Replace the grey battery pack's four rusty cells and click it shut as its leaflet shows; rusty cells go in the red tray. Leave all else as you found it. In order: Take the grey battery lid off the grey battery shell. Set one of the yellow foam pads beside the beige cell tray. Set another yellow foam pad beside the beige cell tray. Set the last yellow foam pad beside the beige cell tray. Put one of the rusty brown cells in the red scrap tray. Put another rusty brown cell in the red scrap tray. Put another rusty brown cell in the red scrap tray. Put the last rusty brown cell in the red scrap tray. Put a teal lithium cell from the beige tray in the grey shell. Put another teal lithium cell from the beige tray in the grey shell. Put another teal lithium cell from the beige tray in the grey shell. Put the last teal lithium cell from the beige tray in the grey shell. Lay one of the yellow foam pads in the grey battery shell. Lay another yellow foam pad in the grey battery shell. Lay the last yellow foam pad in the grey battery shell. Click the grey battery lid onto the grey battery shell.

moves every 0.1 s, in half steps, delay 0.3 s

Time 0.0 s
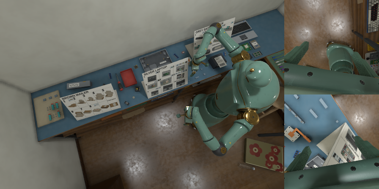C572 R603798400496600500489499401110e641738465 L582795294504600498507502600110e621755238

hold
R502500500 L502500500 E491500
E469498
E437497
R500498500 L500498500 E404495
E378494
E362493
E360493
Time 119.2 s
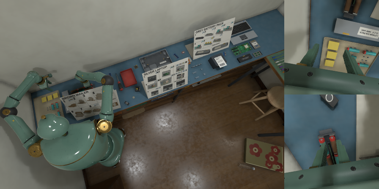C572 R370825373497600497533499406024e432740353 L289796366495600500535502406061e269736296

R500502500500500500503
R500498500
R501498498500500500496
hold
hold
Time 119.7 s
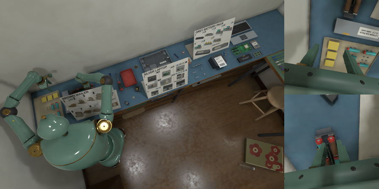C572 R369828372496600497533499406027e431741353 L289796366495600500535502406061e269736296

R501504498
R499508497
R499512497
R500514500
R501518498
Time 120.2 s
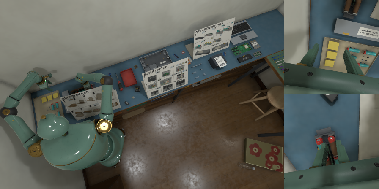C572 R369829372496600497533499406023e431742353 L289796366495600500535502406061e269736296

R501518498
R501516498
R501510498
hold
R501500498
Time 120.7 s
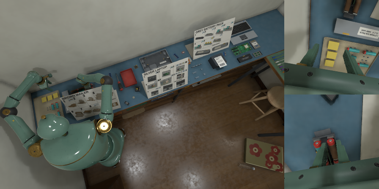C572 R369834372497600497533499406023e430745354 L289796366495600500535502406061e269736296

R501500498500500500492
hold
R501498498500500500492
hold
hold
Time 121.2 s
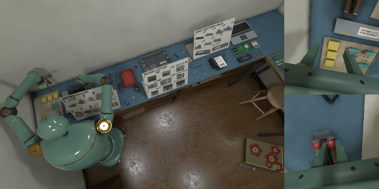C572 R369835372496600497533499406017e430745354 L289796366495600500535502406061e269736296

hold
R501496498
R501494498
R501490498
R501486498
R503486499
R503486499
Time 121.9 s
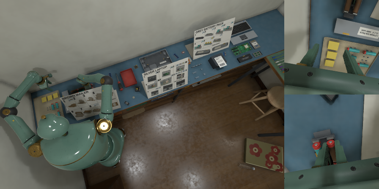C572 R369834372497600497533499406017e430744354 L289796366495600500535502406061e269736296

R500488500
R500492500
hold
hold
R502480501
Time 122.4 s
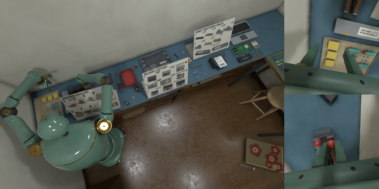C572 R369831372496600497533499406017e431743354 L289796366495600500535502406061e269736296

R506460502
R526456510
R552460522
R569472533
R576484535499500502500e566504491
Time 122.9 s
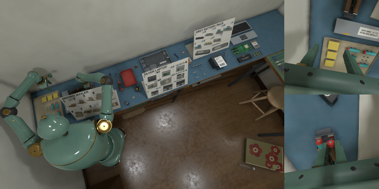C572 R370825372496600497533499406017e434739352 L289796366495600500535502406061e269736296

R580494537499500504500e570516490
R582500538498500506500e569520488
R580502537498500506500e566530489
R578500538498500506500e559528486
R579502534498500506500
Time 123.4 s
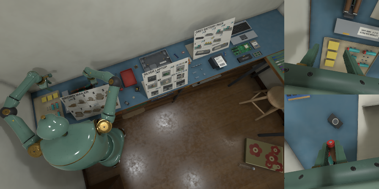C572 R393821382493600496533499406017e452741349 L289796366495600500535502406061e269736296

R580500532498500506500
R578498532498500506500e545526483 Le500500500
R576496536498500506500
R578496538498500506500
R578494538498500506500
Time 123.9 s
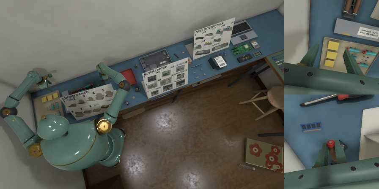C572 R412821391487599494534499406017e467748344 L289796366495600501535502406061e269736296

R579496534498500506500
R579500534498502506500
R578500536498502506500
R576502537500500506500
R571518538
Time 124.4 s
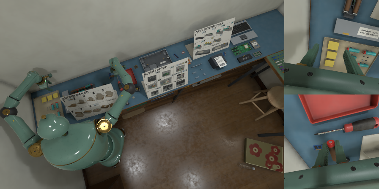C572 R436820402480598491534498406017e472752342 L289796366495600501535502406061e269736296

R566534534500500500500
R552536526
R535528515
R517514506
hold
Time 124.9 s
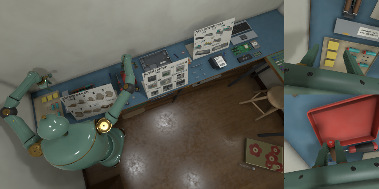C572 R454825410477597490534498406017e467758346 L289796366495600501535502406061e269736296

hold
hold
hold
R503502499
R503508499
